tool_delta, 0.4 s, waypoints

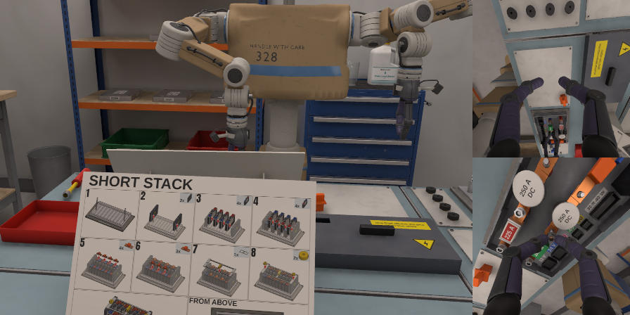R 4 465 1235, 0 100 0, -46 0 89, 8, tips 0 -12 145, 0 12 146. L 460 312 1153, 0 100 0, -13 0 -99, 24, tips 0 20 146, 0 -20 146. Base. Camera 537, 0 32 95, 100 -1 0

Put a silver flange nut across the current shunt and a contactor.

R502501506500500500492t500507497i500489496 L500500500500500500501t500500500i500500500
